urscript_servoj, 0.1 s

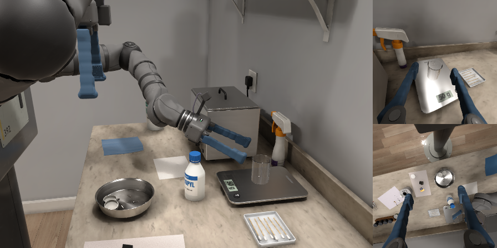R joints 119 36 -72 118 -102 136 -139, 319 -118 346, 0 0 -100, 0 100 0, 124. L joints 91 32 -110 108 24 -58 -68, 685 27 111, 86 -36 -37, -39 -92 0, 90. Camera 433 -803 511, 10 93 -36, 99 -11 0
servoj([2.0823, 0.6241, -1.2498, 2.0613, -1.7755, 2.3797, -2.4195]) # right
rq_move(0) # right
servoj([1.5969, 0.5661, -1.9217, 1.8793, 0.4176, -1.0117, -1.1916]) # left
rq_move(70) # left

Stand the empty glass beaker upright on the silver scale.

servoj([1.6586, 0.6108, -1.9136, 1.9729, 0.4962, -1.0579, -1.2057]) # left
rq_move(39) # left
